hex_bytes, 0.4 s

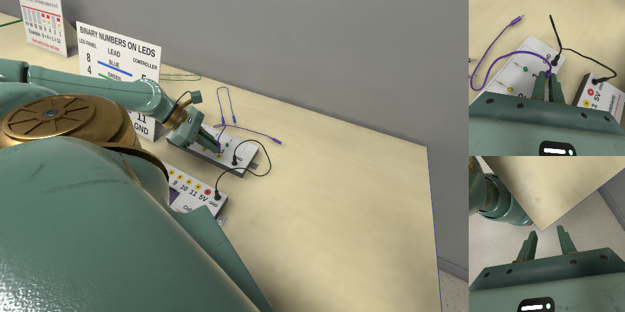R 351 307 -149, -20 94 29, 82 0 57, 40. L -56 412 356, 70 70 -11, -15 0 -99, 9. Base. Head 55 52. Camera 491, 0 79 61, 100 0 0

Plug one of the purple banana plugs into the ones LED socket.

800800800800800800A287DB7F181A800800800FFE800800800800800
